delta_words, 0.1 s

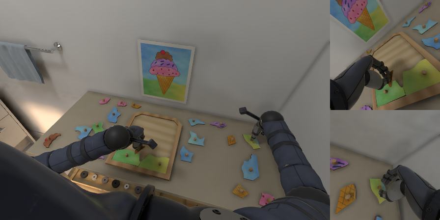R 451 609 489, 0 100 -1, 63 0 77, 22, tips 15 28 125, 24 65 125, 6 65 125, -10 40 66, -21 39 60. L -92 584 399, -1 100 3, -20 3 -98, 3, tips 15 -36 124, 24 -56 125, 7 -54 126, -10 -43 57, -22 -42 51. Base. Camera 656, 2 68 73, 100 -4 0

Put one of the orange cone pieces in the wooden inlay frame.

R right 0 open 1t500499500i500500500m500500500r500500500l500500500 L right 15 down 19 near 6 ccw 2 close 3t501493499i499504498m499504499r500500500l500500500 B500500500
